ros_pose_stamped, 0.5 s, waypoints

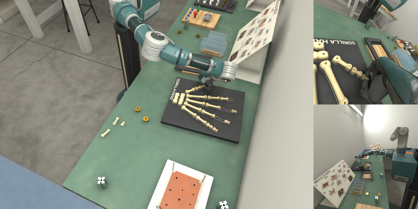R 562 -131 16, 0 -1 -100, -88 47 -1, 4, tips 17 33 106, 19 59 107, 6 44 67, -10 41 59, -21 40 54. Base. Camera 845 -866 877, -38 47 -80, 79 62 -1
pose: {position: {x: 0.5622, y: -0.1306, z: 0.0157}, orientation: {x: 0.513, y: -0.858, z: 0.006, w: 0.002}}
gripper: {position: 0.0036}
thumb: {thumb_x: 0.0170, thumb_y: 0.0325, thumb_z: 0.1061}
index: {index_x: 0.0187, index_y: 0.0587, index_z: 0.1074}
middle: {middle_x: 0.0065, middle_y: 0.0436, middle_z: 0.0669}
ring: {ring_x: -0.0098, ring_y: 0.0408, ring_z: 0.0595}
little: {little_x: -0.0212, little_y: 0.0402, little_z: 0.0539}
base: {forward: 0.0000, left: 0.0000, turn_left: 0.000}

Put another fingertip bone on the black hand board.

pose: {position: {x: 0.5614, y: -0.1303, z: 0.0238}, orientation: {x: 0.513, y: -0.858, z: 0.006, w: 0.001}}
gripper: {position: 0.0052}
thumb: {thumb_x: 0.0171, thumb_y: 0.0321, thumb_z: 0.1063}
index: {index_x: 0.0172, index_y: 0.0621, index_z: 0.1081}
middle: {middle_x: 0.0064, middle_y: 0.0437, middle_z: 0.0669}
ring: {ring_x: -0.0099, ring_y: 0.0410, ring_z: 0.0596}
little: {little_x: -0.0209, little_y: 0.0401, little_z: 0.0543}
base: {forward: -0.0001, left: -0.0001, turn_left: 0.000}
